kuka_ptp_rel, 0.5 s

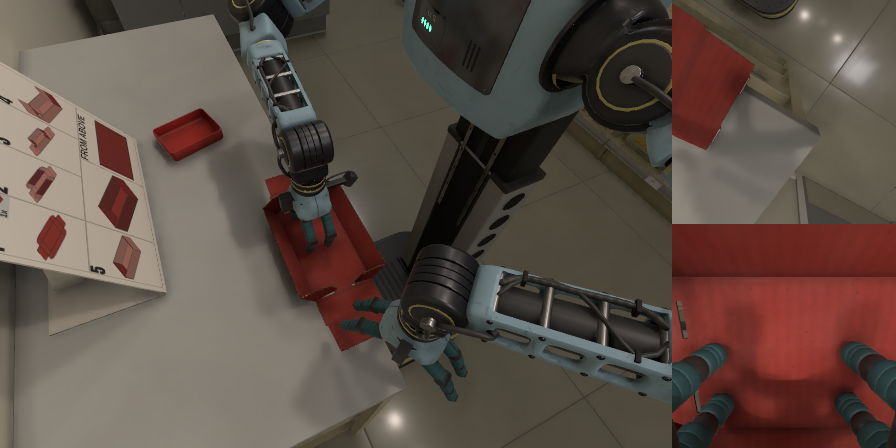R joints 60 18 -95 102 59 -83 -2, 342 6 16, 0 0 -100, 1 100 0, 70, tips 18 -43 131, 19 43 131, -19 42 131, -19 -42 131. L joints 22 82 -49 133 66 -76 -9, 317 297 72, 1 0 -100, -52 86 0, 112, tips 19 86 119, 19 -88 118, -19 -87 118, -19 87 118. Torso joints 793. Base. Camera 483 385 633, -26 -49 -83, -90 43 3

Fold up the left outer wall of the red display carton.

R: GRIP(68.7)
R: SET_thumb({thumb_x 0.5, thumb_y 1.4, thumb_z -0.5})
R: SET_index({index_x 0.0, index_y -1.4, index_z -0.2})
L: PTP_REL {A1 -3.06, A2 -1.43, A3 -2.98, A4 -5.79, A5 -4.04, A6 -4.24, A7 -32.35}
L: GRIP(111.6)
